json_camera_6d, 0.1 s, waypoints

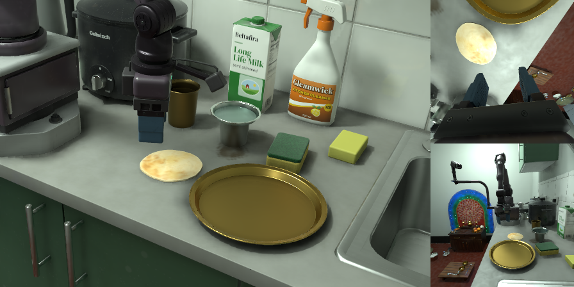R -102 -31 923, -7 85 53, 1 53 -85, 57. Camera 552, 6 -87 -49
{"arm": {"position": [-0.102, -0.031, 0.923], "rotation": [0.997, 0.059, 0.044, 0.007, 0.529, -0.849], "gripper": 0.057}}

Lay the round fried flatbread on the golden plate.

{"arm": {"position": [-0.091, -0.017, 0.947], "rotation": [0.995, 0.024, 0.098, 0.070, 0.536, -0.841], "gripper": 0.057}}
